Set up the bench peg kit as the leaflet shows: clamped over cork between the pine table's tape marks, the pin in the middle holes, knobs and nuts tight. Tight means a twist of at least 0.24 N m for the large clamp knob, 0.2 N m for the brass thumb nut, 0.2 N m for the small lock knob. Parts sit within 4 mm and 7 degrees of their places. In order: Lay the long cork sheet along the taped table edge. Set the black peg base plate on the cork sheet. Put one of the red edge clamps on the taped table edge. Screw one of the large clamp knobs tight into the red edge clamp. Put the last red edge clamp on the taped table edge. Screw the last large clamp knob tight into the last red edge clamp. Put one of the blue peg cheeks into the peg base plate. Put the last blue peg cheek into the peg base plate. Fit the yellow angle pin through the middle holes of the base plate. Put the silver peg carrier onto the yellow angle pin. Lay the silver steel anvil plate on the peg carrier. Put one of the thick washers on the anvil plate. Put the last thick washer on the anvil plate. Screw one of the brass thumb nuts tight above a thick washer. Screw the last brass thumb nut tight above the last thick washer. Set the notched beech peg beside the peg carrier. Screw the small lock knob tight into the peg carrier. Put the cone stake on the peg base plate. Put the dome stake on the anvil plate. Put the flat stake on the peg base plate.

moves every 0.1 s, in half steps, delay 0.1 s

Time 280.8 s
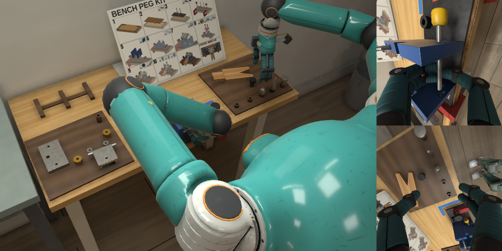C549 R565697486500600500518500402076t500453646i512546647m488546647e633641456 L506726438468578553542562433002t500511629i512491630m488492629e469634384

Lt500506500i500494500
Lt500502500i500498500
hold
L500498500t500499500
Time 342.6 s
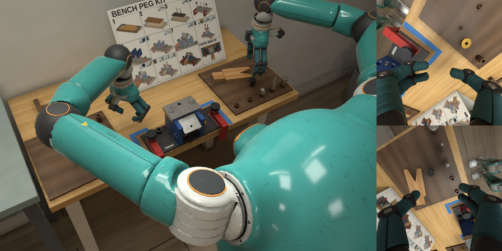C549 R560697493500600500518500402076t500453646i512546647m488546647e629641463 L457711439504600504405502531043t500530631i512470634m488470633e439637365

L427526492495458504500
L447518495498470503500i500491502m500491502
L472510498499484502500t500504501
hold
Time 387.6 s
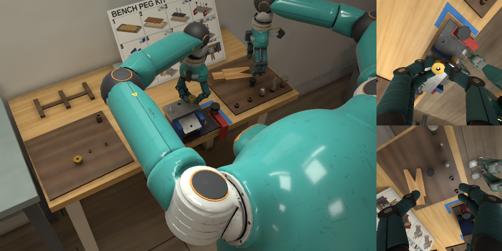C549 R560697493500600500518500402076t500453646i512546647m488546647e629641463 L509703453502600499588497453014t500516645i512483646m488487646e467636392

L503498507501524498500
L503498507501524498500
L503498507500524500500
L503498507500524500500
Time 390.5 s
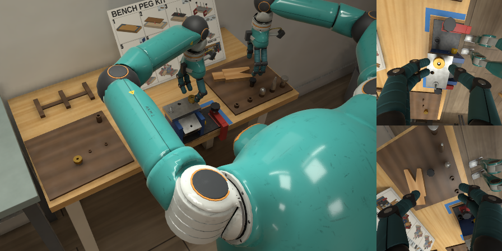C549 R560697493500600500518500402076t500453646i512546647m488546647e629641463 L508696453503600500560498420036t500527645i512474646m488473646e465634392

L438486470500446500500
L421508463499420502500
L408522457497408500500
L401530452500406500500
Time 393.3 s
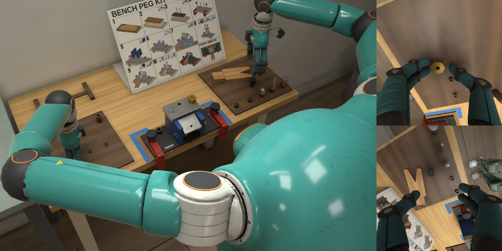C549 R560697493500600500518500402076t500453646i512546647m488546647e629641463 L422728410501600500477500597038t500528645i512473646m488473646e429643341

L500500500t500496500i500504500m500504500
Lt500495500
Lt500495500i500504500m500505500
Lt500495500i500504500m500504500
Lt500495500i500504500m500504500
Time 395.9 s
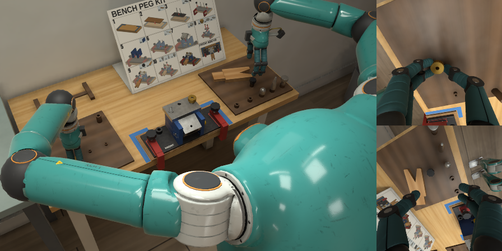C549 R560697493500600500518500402076t500453646i512546647m488546647e629641463 L423726411501600500476500597017t500516645i512481647m488483646e429642341

L567460530500444500500m500509497
L584460540500430500500t500487495i500512496m500509497e509480539
L597456547500426500500
L606454548500422500500
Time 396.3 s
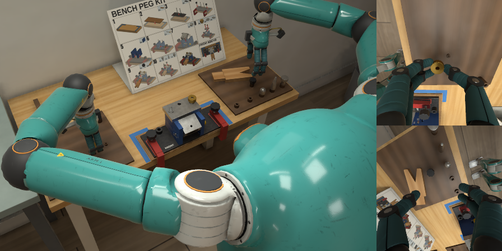C549 R560697493500600500518500402076t500453646i512546647m488546647e629641463 L434718416501600500450500587016t500516645i512481646m488484646e430638345

L607454549500420500500
L606454551500422500500
L606454551502422501500
L607454549503422500500
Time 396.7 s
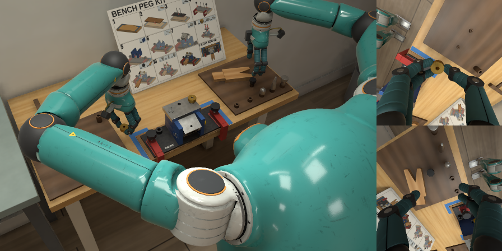C549 R560697493500600500518500402076t500453646i512546647m488546647e629641463 L460707428500600500408500538016t500516645i512481646m488484646e435635359

L606456548501422498500e548478571
L592462543501422498500
L579472537502426501500
L561492528500452500500
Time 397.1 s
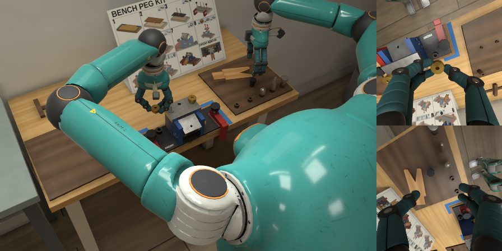C549 R560697493500600500518500402076t500453646i512546647m488546647e629641463 L480698437500600500401500488016t500516645i512481646m488484646e445631374

L542506520501480498500
L520508509
hold
hold
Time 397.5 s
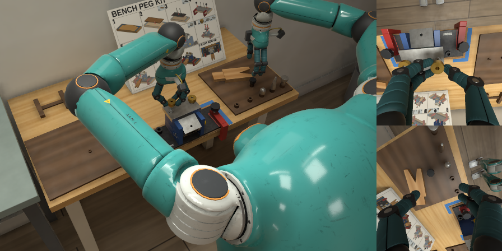C549 R560697493500600500518500402076t500453646i512546647m488546647e629641463 L492697443500600500409500459016t500516645i512481646m488484646e451631381

hold
hold
L499504502498500499500
L495506504498500496500
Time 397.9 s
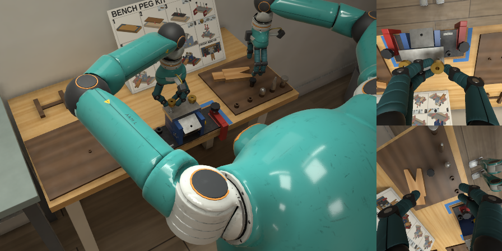C549 R560697493500600500518500402076t500453646i512546647m488546647e629641463 L492697443501600500409501460016t500516645i512481646m488484646e451631380

L495508504498500496500
L498508503
L500510500
L500510500
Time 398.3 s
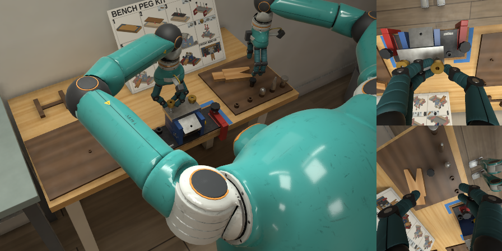C549 R560697493500600500518500402076t500453646i512546647m488546647e629641463 L491699444503600499409502459016t500516645i512481646m488484646e451632381

L500510500
L500510500
L500510500
L500508500
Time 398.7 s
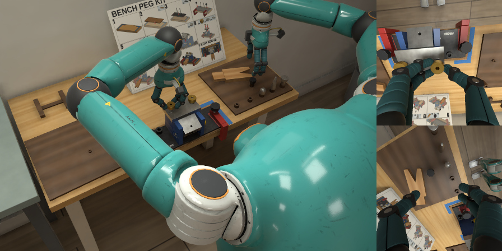C549 R560697493500600500518500402076t500453646i512546647m488546647e629641463 L491701444503600499409502459016t500516645i512481646m488484646e451633381

L500504500
hold
L500502500
hold
L500502500500506500500
L500500500500544500500
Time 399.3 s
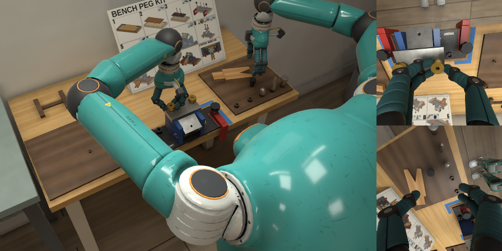C549 R560697493500600500518500402076t500453646i512546647m488546647e629641463 L491702443503600499409502459016t500516645i512481646m488484646e452634381

L499500502498584499500
L500502503498600499500
L500502500501602498500
L500500500501606498500
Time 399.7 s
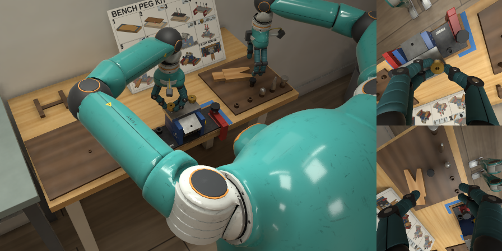C549 R560697493500600500518500402076t500453646i512546647m488546647e629641463 L491702444503600498400503509016t500516645i512481646m488484646e452634381

L500500500500606500500
L500500500500604500500
L498500499501606498500
L498500499501606498500
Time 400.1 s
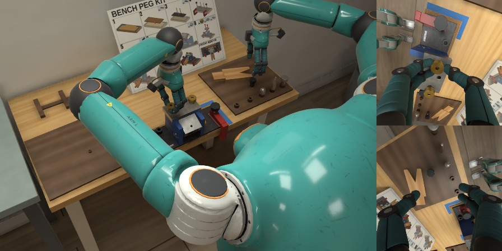C549 R560697493500600500518500402076t500453646i512546647m488546647e629641463 L492702444503600498437503577016t500516645i512481646m488484646e452635382

L498500499500606500500
L497500498502604501500
L497500498501604498500
L497500498501604498500
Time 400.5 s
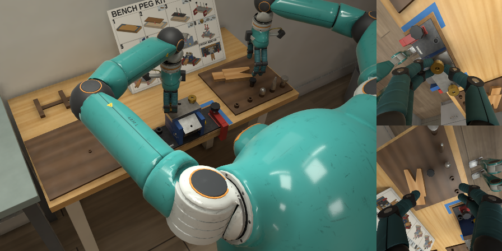C549 R560697493500600500518500402076t500453646i512546647m488546647e629641463 L493702444503600498511501599016t500516645i512481646m488484646e452636382

L496500499501604498500
L494500498502604501500
L494500498502604501500
L493500500501604498500
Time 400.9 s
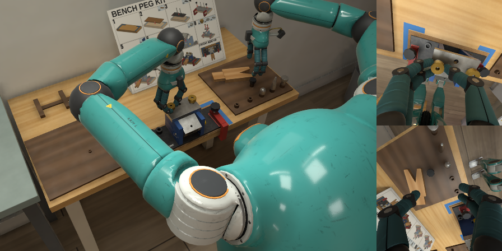C549 R560697493500600500518500402076t500453646i512546647m488546647e629641463 L493702444503600498572499570016t500516646i512481646m488484646e452636381

L494500501501604498500
L494500501501604498500
L493500503500604500500
L493500503501604498500
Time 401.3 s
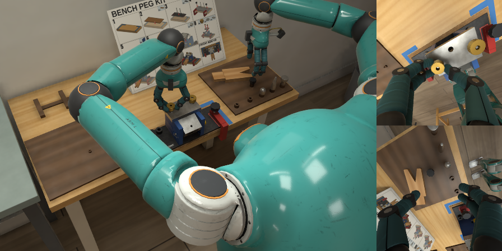C549 R560697493500600500518500402076t500453646i512546647m488546647e629641463 L493702443503600498599497489016t500516646i512481646m488485646e452636381

L495500504503604500500
L495500504503604500500
L496500502501604498500
L496500502501604498500
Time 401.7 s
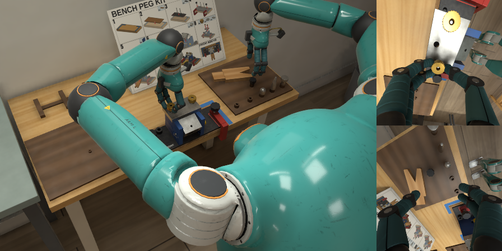C549 R560697493500600500518500402076t500453646i512546647m488546647e629641463 L492702443503600498562497421016t500517646i512482646m488485646e451637381

L498500503501606498500
L498500503501604498500
L498500503500598500500
L499500502500560500500
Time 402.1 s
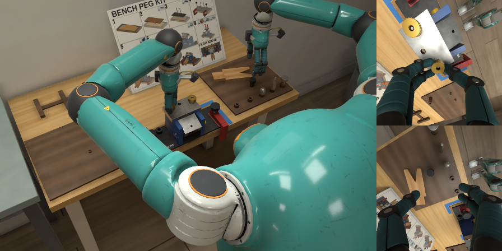C549 R560697493500600500518500402076t500453646i512546647m488546647e629641463 L492702443503600498497498400016t500517646i512482646m488485646e451637380

L499500502500522500500
hold
hold
Lt500489496i500509497m500505498
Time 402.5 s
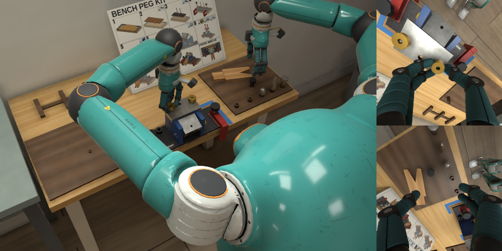C549 R560697493500600500518500402076t500453646i512546647m488546647e629641463 L491702443503600498461499408016t500516646i512482646m488485646e451637381

Lt500496499i500503499m500502499
Lt500501500i500499500m500499500
Lt500502500i500498500m500498500
L500502500t500503500i500497500m500497500
Lt500504500i500496500m500496500
Lt500506499i500495500m500494500
Li500498500
Lt500502499i500501500
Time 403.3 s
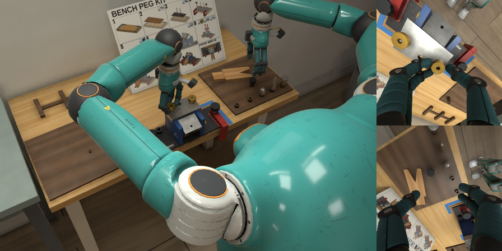C549 R560697493500600500518500402076t500453646i512546647m488546647e629641463 L491702443503600498461499408025t500521646i512477646m488481646e451637381

Li500501500m500498501
L500500500500492500500i500501500
L500500500500454500500
L502500501500412500500
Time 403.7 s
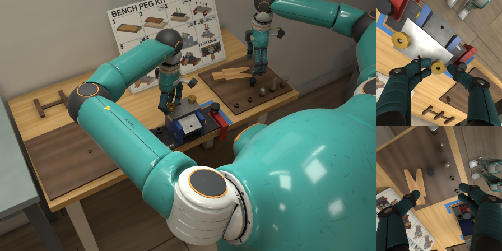C549 R560697493500600500518500402076t500453646i512546647m488546647e629641463 L491702443503600498462499408030t500524645i512477646m488477646e451637381

L503500500500394503500e500492500
L503500500499390502500
L502498501499390502500
L502500501499390502500
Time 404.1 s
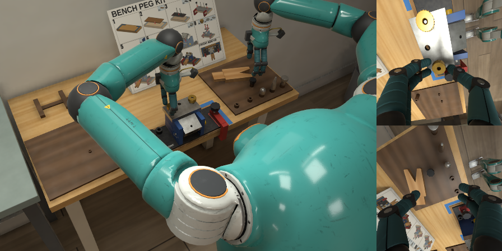C549 R560697493500600500518500402076t500453646i512546647m488546647e629641463 L492702443503600498535497406030t500524645i512477646m488477647e451636381

L502500501500390503500
L502500501502390501500
L502500501500390500500
L500500500500390500500
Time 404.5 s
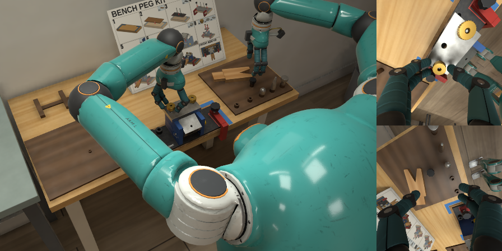C549 R560697493500600500518500402076t500453646i512546647m488546647e629641463 L492702443502600499592497462030t500524645i512477646m488477647e452636381

L500500503499390502500
L500500503499390502500e503494502
L499500502499392502500
L499500502499390502500
